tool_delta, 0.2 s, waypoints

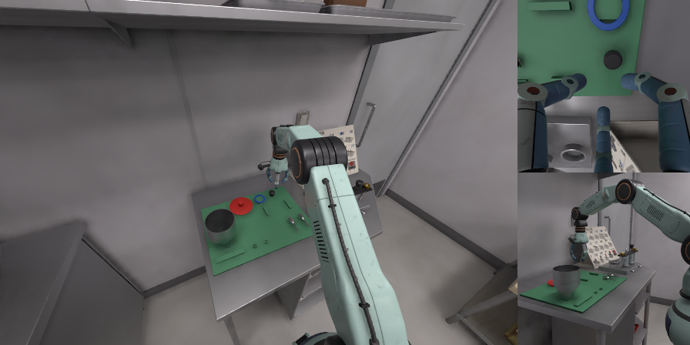R 91 556 661, 0 100 0, 15 0 99, 47, tips 0 -32 146, 27 16 147, -28 16 146. Base. Camera 665, 0 60 80, 100 0 0

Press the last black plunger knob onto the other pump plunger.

R515504519500500503501t500499500i500500500m500500500 B500500500
